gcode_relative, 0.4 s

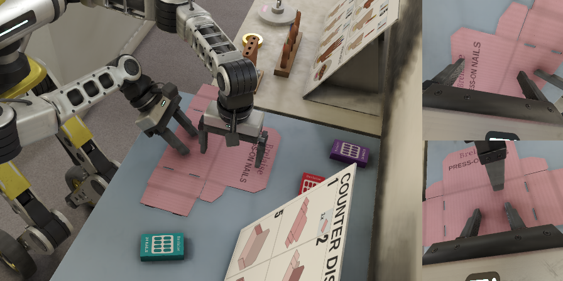R 494 107 17, 64 20 -74, 30 -95 0, 50. L 600 120 32, 0 0 -100, -95 -30 0, 110. Base. Camera 922 -432 753, -38 57 -73, 81 58 3

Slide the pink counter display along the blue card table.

T1 G91 G1 X-9.5 Y-13.8 Z-1.0
